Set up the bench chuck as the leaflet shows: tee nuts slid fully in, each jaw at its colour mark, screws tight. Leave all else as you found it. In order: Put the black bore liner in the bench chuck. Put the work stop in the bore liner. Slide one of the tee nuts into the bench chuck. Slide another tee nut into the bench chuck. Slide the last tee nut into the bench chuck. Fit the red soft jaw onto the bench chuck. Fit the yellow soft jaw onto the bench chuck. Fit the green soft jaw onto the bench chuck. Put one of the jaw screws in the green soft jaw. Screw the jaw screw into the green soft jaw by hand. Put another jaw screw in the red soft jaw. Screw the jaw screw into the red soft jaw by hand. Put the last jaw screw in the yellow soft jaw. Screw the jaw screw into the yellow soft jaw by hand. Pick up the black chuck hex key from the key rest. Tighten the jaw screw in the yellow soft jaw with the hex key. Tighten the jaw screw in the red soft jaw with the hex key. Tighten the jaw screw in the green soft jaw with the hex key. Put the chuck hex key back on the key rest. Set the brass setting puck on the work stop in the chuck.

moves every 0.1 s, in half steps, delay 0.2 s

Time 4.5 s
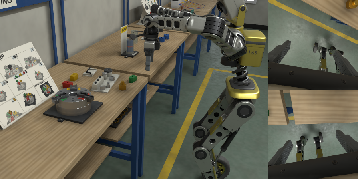C526 R533645710500600500518500598110e585610756 L518636591500600500518500598110e578578552

hold
B500500503
B501500509
B502500519
B502500529
R499500497 L501500498 B503500538
B504500546
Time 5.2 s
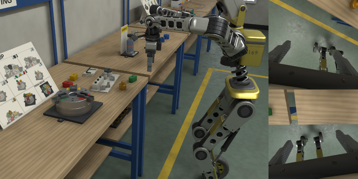C526 R530645706500600500515500599110e581610755 L520636586500600500514500599110e581578550

L499500497 B504500554
R498500499 B504500561
L501500498 B505501567
B506501572
B506500576
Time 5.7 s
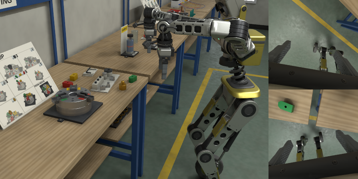C526 R520645682500600500495500600110e562610742 L533636563500600500495500600110e599579540

B506500579
B506500581
R501500498 L501500498 B507501582
B507501581
B506501579
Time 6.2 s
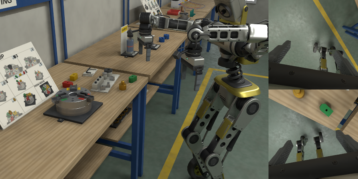C526 R514645645500600500466500594110e537610714 L561636535500600500466500594110e629579532

B506500576
B506500573
L499500502 B505500568
B504500562
B504500554
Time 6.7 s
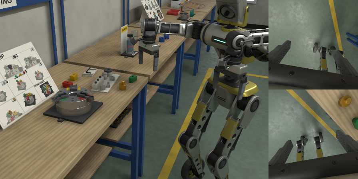C526 R518645608500600500441500581110e520610680 L594636516500600500441500581110e662579533

R499500502 B504500547
L497500501 B503500539
R499500502 B503500530
B502500520
B501500511
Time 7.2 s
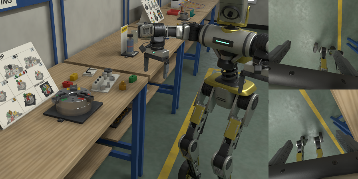C526 R526645586500600500427500569110e515610656 L618636510500600500427500568110e683579539

R499500502 L497500501 B502500504
B508500501
B518500502
B528501505
B537501508
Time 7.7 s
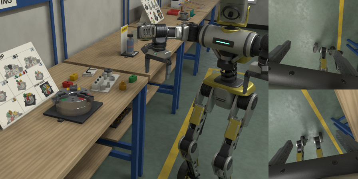C526 R526645582500600500425500566110e513610650 L620635508500600500425500566110e685578540

B544500509
B551500510
B558501511
B563501512
B566501512
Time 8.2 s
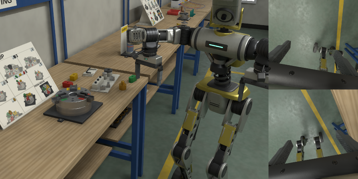C526 R513645561500600500423500564110e500610631 L610635490500600500423500564110e675578526

B568500513
B569501513
B569501513
B567501513
B564501513
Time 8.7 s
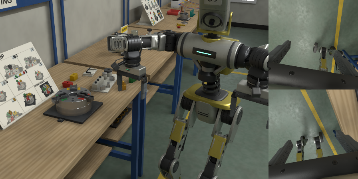C526 R494645527500600500420500560110e478610598 L594636461500600500420500560110e658578500

B560501512
B555500510
B549500509
B541500508
B532500506
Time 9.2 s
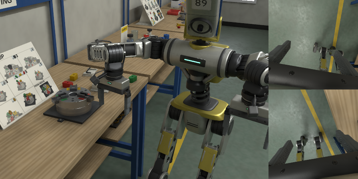C526 R478645496500600500418500557110e458610565 L581636434500600500418500557110e642578476

B524500504
B515500503
B506500501
B502500494
R501498503 B503500485
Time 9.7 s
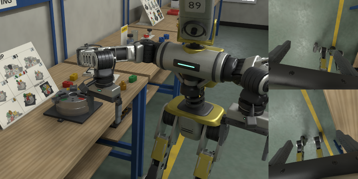C526 R472645483500600500417500555110e449610549 L575636423500600500416500555110e635578464

L498500499 B506500475
R496502499 L497502498 B510500465
B512500455
L497500501 B514499447
L497500501 B516499440
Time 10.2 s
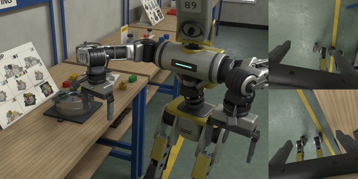C526 R464645489500600500422500562110e447610555 L562636420500600500422500562110e627578457

R499500502 B518499433
L498500499 B520499428
B520499424
B521498421
L499500502 B521498419
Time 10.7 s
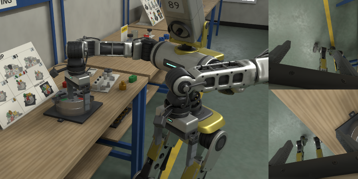C526 R442645510500600500439500579110e442610577 L521636419500600500439500579110e594578440

B521498419
B521499420
B521499423
B519499426
B518498431
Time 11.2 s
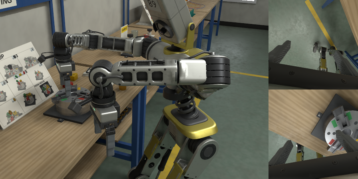C526 R425645542500600500466500594110e445610605 L472636432500600500465500594110e548578429

B517499437
B515499444
L502500497 B512500452
B510500461
R501500498 B508500471
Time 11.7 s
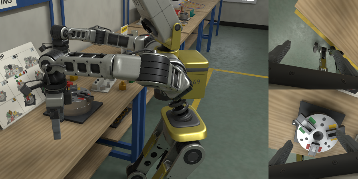C526 R417645569500600500489500599110e452610627 L437636451500600500489500599110e509578431

B505500480
L501500498 B502500490
R501498498
hold
hold
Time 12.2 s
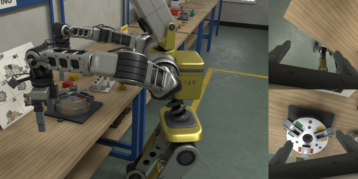C526 R417645579500600500497500600110e457610635 L427636460500600500497500600110e495578434

hold
L500500500
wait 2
R510504521500506500500e512496522
R519510544500512500500e526492547
R529514568500516500500e542494567
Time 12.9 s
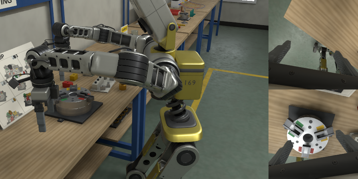C526 R417645579500600500497500600110e457610635 L427636459500600500497500600110e495578434

R535518581500520500500
R538520591500522500500
R540520592500522500500
R540520592501522498500
R540520592501522498500
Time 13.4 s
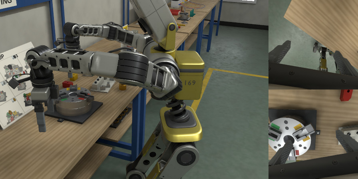C526 R426650599499600500515500599110e469610652 L427636459500600500497500600110e495578434

R540520592500524500500
R540520592500524500500
R538520591500522500500
R540520592499522497462
R540520592501524498500
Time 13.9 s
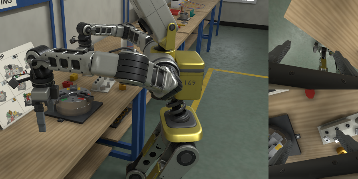C526 R437655624499600500536500593110e489614668 L427636459500600500497500600110e495578434

R540520592500524500500
R540520592500522500500
R540520592501522498500
R540520592501522498500
R540520592500522500500
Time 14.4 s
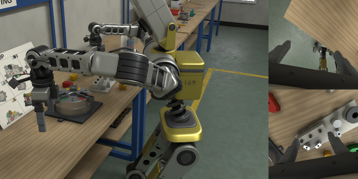C526 R447661649500600500555501584072e512615675 L427636459500600500497500600110e495578434

R538520591500522500500
R537518585500522500500
R531514572502518501500e539500500
R524512554502514501500e526504498
R512506529
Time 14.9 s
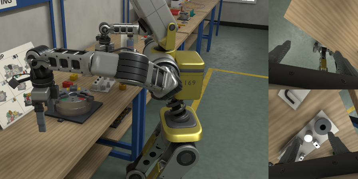C526 R458666672500600499571501571072e529613676 L427636459500600500497500600110e495578434

hold
R500500500501500498500
hold
hold
R501514498500500500490
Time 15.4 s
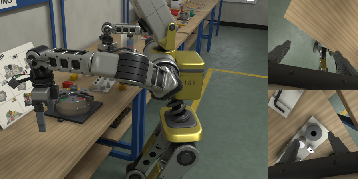C526 R460667678500600500574500568072e532613676 L427636459500600500497500600110e495578434

R502528497
R501536498
R503538499
R502534501
R500526500
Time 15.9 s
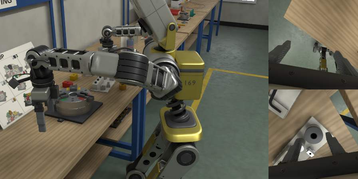C526 R461673678500600500574500568062e532613676 L427636459500600500497500600110e495578434

R500514500
hold
hold
R500500500500502500460
R500500500500502500460
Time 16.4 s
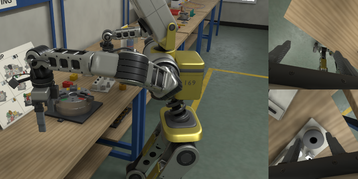C526 R461678678500600500574500568062e532613676 L427636459500600500497500600110e495578434

R500500500500500500460
R500500500500500500490
R500500500500500500490
R500500500500500500490
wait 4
R500484500
R498468499
R496448495
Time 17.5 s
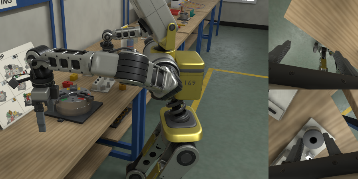C526 R461677678500600500574500567051e532613676 L427636459500600500497500600110e495578434

R497438486
R490442464
R481454442
R474468417
R469478402
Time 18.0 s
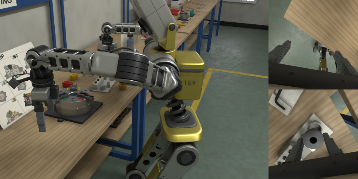C526 R460665674500600500574500567051e532613676 L427636459500600500497500600110e495578434

R466482396
R466484396
R468484397
R468484397e420502487
R466482396e414496481 Le500496500
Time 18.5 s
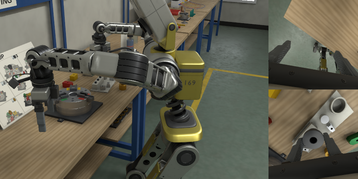C526 R451659649500600501574499567051e517614676 L427636459500600500497500600110e495578434

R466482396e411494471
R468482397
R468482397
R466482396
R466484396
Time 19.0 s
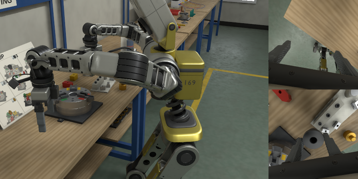C526 R443655621500600501574499567051e493614670 L427636459500600500497500600110e495578434

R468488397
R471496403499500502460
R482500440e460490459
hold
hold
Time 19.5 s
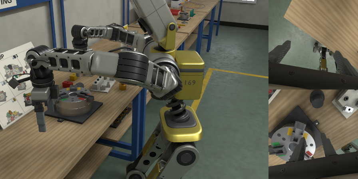C526 R434651593500600500574500567023e470613653 L427636459500600500497500600110e495578434

R496508517500500500500 L500500500
R491516535500500500540
R487524556500500500540
R485528569500500500540
R482532577500500500536
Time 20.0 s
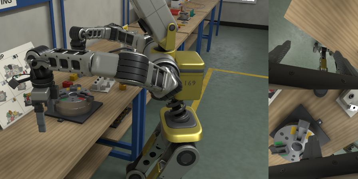C526 R432653594500600500574500567012e470612654 L427636459500600500497500600110e495579434

R481532579
R482534577
R484532571
R484528559
R490520544
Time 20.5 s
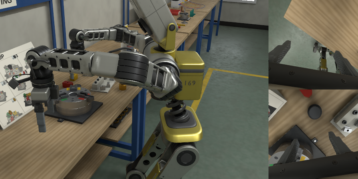C526 R428661614500600500574500567076e480616662 L427636459500600500497500600110e495579434

R494512523
R497504508
hold
hold
R497514501500500500476
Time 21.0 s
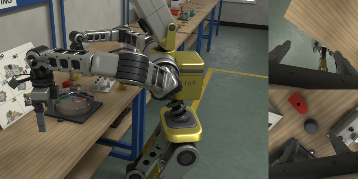C526 R425666624500600500574500567076e484618665 L427636459500600500497500600110e495579434

R493532500
R490546501
R490550501
R493546500
R496538499
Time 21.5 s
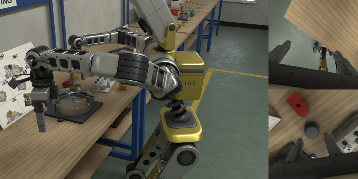C526 R424673624500600500574500567052e484619664 L427636459500600500497500600110e495579434

R499530502
R500524500
R500514500
hold
hold
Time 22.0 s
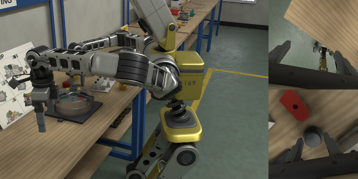C526 R423682624500600500574500567052e483623664 L427636459500600500497500600110e495579434

R500500500500500500460
R500500500500500500460
R500500500500500500460
R500500500500500500490
R500500500500500500490
R500500500500500500490
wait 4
R500484500
R500468500
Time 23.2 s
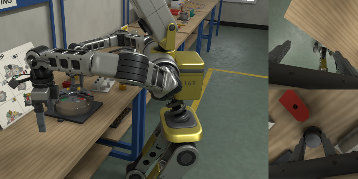C526 R423683624500600500574500567039e483623664 L427636459500600500497500600110e495579434

R500448500e501478503
R501438498498500499500e499474502
R504434491494504494500
R508438477488506489500
R515444460478510483500
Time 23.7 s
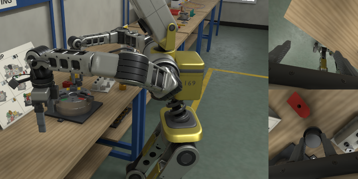C526 R423672624501600499574500567039e483619664 L427636459500600500497500600110e495579434

R520450446471514476500
R523454434464518471500
R526456426458520469500
R525456423452520470500
R524456425451520472500
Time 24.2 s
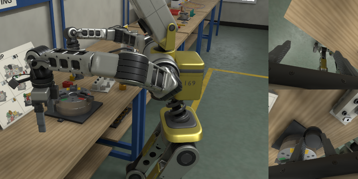C526 R428658610519594472582500557039e479617662 L427636459500600500497500600110e495579434

R524456425453522473500
R522454424452522475500
R521450425450520478500e515514510
R520450427447520479500
R519450426447522482500
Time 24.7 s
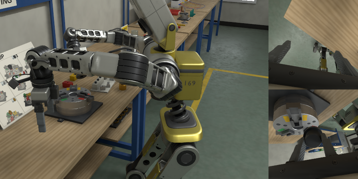C526 R434646590530566431592500540039e480621662 L427636459500600500497500600110e495579434

R517450427446522483500
R518450430445522485500
R517450432446520488500
R516450433449520490500
R514454440452518492500
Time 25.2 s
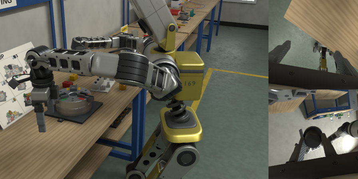C526 R439633570521520404598500521039e485628664 L427636459500600500497500600110e495579434

R512464453460516495500
R508474467469512496500
R505484482482506498500
hold
hold
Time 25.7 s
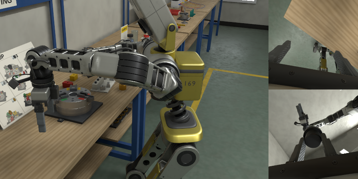C526 R442623557508484402600499508039e488637663 L427636459500600500497500600110e495579434

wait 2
L501498498
L503498495502498501500
L505496489503494502500e514496493
L507496483504492505500e521494490
L509496480506492506500e528498487
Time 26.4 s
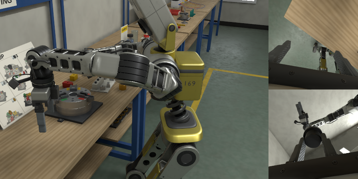C526 R442623557507483402600500508039e488638663 L428636458500600501496499600110e496579434

L510496478508490506500e532502485
R501498498 L511496476512488508500e536502483
L513496473513488509500e541504482
L515498474515486510500e544508481
L516500477517486511500e546514478
